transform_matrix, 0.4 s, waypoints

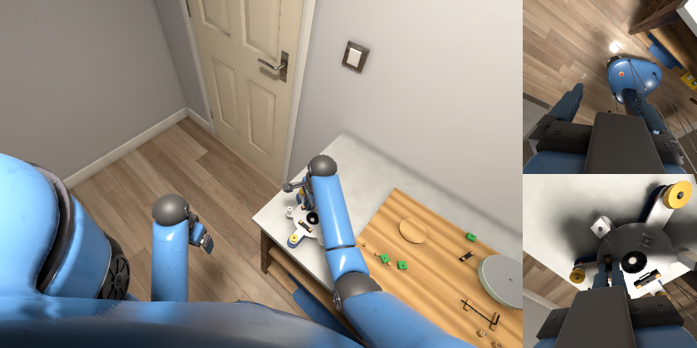R 522 -15 56, 0 0 -100, -83 -56 0, 11. L 263 287 110, 0 0 -100, 0 -100 0, 94. Base. Camera 97 22 836, 53 17 -83, 31 -95 0
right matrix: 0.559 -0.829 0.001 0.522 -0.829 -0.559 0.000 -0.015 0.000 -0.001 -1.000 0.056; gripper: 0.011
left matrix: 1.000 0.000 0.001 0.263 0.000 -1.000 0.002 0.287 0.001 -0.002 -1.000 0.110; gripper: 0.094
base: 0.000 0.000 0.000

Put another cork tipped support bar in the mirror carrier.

right matrix: 0.559 -0.829 0.000 0.522 -0.829 -0.559 0.002 -0.015 -0.002 -0.001 -1.000 0.055; gripper: 0.023
left matrix: 1.000 0.000 0.001 0.265 0.000 -1.000 0.002 0.287 0.001 -0.002 -1.000 0.111
